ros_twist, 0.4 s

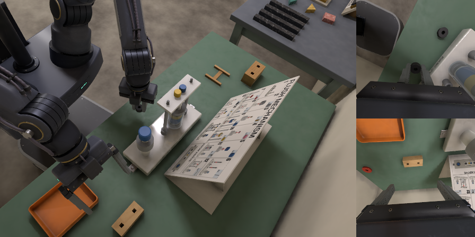R 553 -228 183, 56 -8 -83, 15 99 0, 110. L 439 63 65, -1 0 -100, 95 31 -1, 24. Base. Camera 714 -297 758, -17 49 -86, 86 50 11

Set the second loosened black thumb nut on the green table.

right_twist: {linear: {x: 0.000, y: 0.000, z: 0.000}, angular: {x: 0.00, y: 0.00, z: 0.00}}
right_gripper: {position: 0.110}
left_twist: {linear: {x: -0.010, y: 0.004, z: -0.101}, angular: {x: 0.01, y: 0.00, z: -0.39}}
left_gripper: {position: 0.015}
cmd_vel: {linear: {x: 0.000, y: 0.000}, angular: {z: 0.000}}
